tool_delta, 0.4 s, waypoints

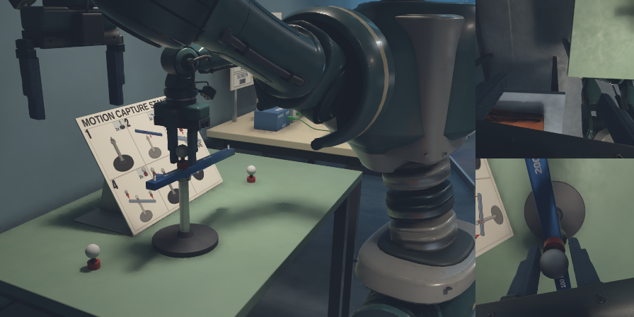R -117 308 1003, 0 100 0, 90 0 -44, 34. L -209 118 637, 0 100 0, 62 0 79, 110. Base. Camera 507, 0 29 96, 100 0 0

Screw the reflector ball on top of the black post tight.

R500500500500500386500 L500500500 B500500500
